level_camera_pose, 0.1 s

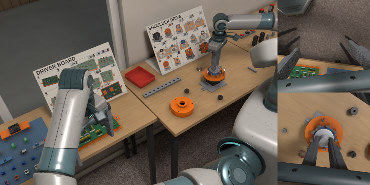R 340 919 1213, 0 100 1, -60 0 -80, 24. L -190 688 534, 0 100 0, -64 0 -77, 128. Base. Camera 1046, -5 66 75, 100 8 0
R585730553500600501440500420024 L452672384500600500436500423128 B500500500

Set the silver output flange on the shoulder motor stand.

R585730553500600501440500420039
